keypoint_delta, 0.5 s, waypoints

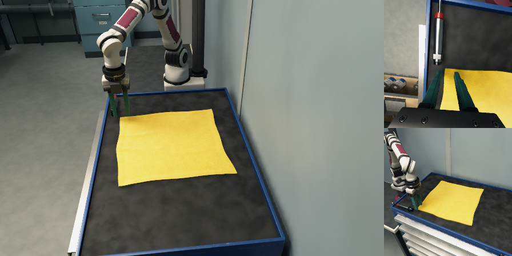R -242 595 868, 0 100 0, 99 0 16, 30. Camera 1585, 0 61 80, 100 0 0

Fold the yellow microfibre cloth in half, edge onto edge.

R501519500
